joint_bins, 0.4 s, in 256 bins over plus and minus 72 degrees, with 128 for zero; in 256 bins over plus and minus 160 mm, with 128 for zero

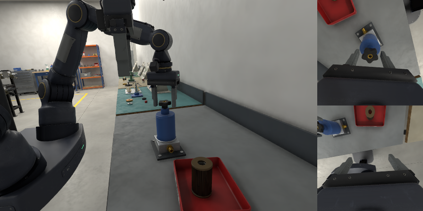R joints -2 9 20 87 -22 92 23, 404 -195 1184, 0 0 -100, 0 -100 0, 110. L joints -39 43 -24 77 -3 70 81, 513 38 1031, 0 0 -100, -86 51 0, 64. Torso joints 531. Base. Camera 435 -580 1205, 9 96 -28, 99 -11 -6

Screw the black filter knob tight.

128 128 128 128 128 128 128 255 118 132 110 128 142 128 198 148 128 128 128 128
